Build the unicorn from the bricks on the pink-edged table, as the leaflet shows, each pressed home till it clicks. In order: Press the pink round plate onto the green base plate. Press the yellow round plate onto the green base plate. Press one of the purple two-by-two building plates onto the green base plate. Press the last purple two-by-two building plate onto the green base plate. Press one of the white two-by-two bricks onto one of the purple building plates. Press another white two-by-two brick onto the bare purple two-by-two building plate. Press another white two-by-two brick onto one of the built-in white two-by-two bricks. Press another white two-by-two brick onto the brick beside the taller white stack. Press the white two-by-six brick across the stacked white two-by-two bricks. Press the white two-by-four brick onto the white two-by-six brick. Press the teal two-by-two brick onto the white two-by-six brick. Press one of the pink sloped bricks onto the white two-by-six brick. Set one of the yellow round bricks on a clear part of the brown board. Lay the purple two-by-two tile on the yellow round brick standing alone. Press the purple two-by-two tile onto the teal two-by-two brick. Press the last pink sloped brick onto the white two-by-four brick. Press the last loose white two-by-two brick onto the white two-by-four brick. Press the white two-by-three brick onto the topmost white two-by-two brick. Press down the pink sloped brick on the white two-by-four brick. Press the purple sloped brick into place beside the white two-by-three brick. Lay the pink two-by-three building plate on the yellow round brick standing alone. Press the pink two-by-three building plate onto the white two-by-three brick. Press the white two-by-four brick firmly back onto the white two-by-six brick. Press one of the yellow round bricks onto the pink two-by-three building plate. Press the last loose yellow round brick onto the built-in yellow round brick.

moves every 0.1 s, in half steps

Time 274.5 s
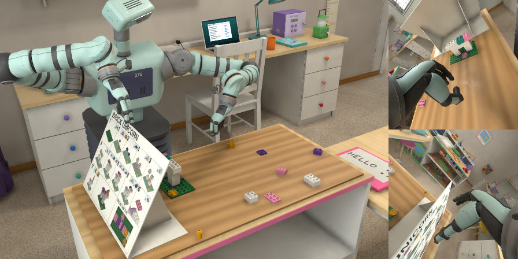C526 R444615509501600498546497411081t513490603i518589604m503589605e357579527 L513664571496599512554492584010t514477590i515444591m505464562e555631654

L403490443503536503500e488538377
L402492446503534500500e478530377
L404494448503534500500
L404494448503532500500
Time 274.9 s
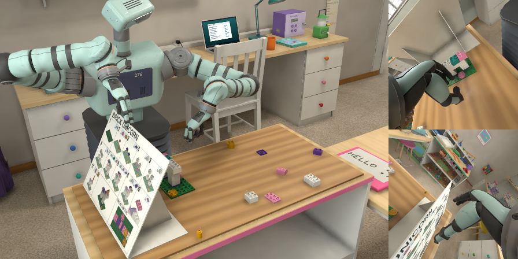C526 R444615509501600498546497411081t513490603i518589604m503589605e357579527 L492663559499599516574490566010t514477590i515444591m505464562e551637628

L405496446501528502500
L407498448501526502500
L416504456501522502500
L432508463500516500500e447516434
